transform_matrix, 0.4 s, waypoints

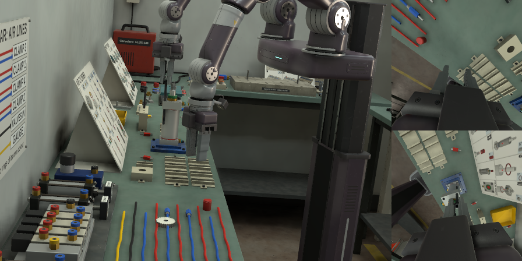R 472 -90 241, -1 0 -100, 93 -38 -1, 12. L 473 339 111, 0 0 -100, 34 -94 0, 39. Base. Camera 930 1868 543, -27 -93 -22, -96 26 9
right matrix: 0.375 0.927 -0.009 0.472 0.927 -0.375 -0.001 -0.090 -0.004 -0.008 -1.000 0.241; gripper: 0.012
left matrix: 0.940 0.340 0.000 0.473 0.340 -0.940 -0.003 0.339 -0.001 0.003 -1.000 0.111; gripper: 0.039
base: 0.000 0.000 0.000

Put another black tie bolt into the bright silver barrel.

right matrix: 0.375 0.927 0.001 0.471 0.927 -0.375 0.000 -0.090 0.001 0.001 -1.000 0.199; gripper: 0.000
